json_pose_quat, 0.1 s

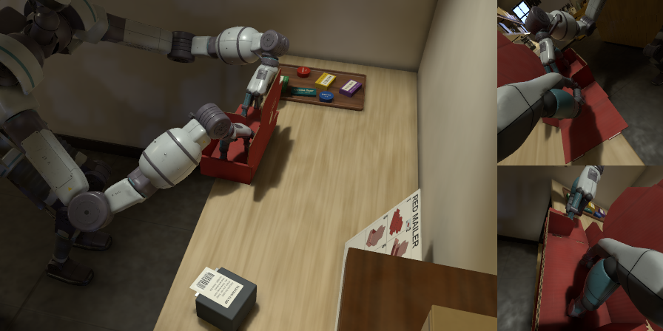R 768 -17 822, 1 0 -100, 53 85 1, 99, tips 21 -2 154, 29 117 155, 6 118 153. L 777 238 836, -1 -6 -100, 12 99 -6, 0, tips 44 -96 117, 40 -138 149, 7 -50 80. Base. Camera 1090 -1298 1979, -16 72 -67, 97 23 2
{"right": {"position": [0.768, -0.017, 0.822], "rotation": [0.003, 0.274, 0.962, 0.002], "gripper": 0.099, "thumb": [0.021, -0.002, 0.154], "index": [0.029, 0.117, 0.155], "middle": [0.006, 0.118, 0.153]}, "left": {"position": [0.777, 0.238, 0.836], "rotation": [0.002, -0.062, -0.998, 0.029], "gripper": 0.000, "thumb": [0.044, -0.096, 0.117], "index": [0.040, -0.138, 0.149], "middle": [0.007, -0.050, 0.080]}, "base": [0.000, 0.000, 0.000]}

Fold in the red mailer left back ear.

{"right": {"position": [0.768, -0.018, 0.802], "rotation": [-0.001, 0.273, 0.962, 0.000], "thumb": [0.021, -0.001, 0.154], "index": [0.030, 0.118, 0.155], "middle": [0.006, 0.118, 0.154]}, "left": {"position": [0.796, 0.285, 0.832], "rotation": [0.002, -0.026, -0.998, 0.066], "thumb": [0.044, -0.096, 0.118], "index": [0.040, -0.137, 0.150], "middle": [0.008, -0.050, 0.080]}}
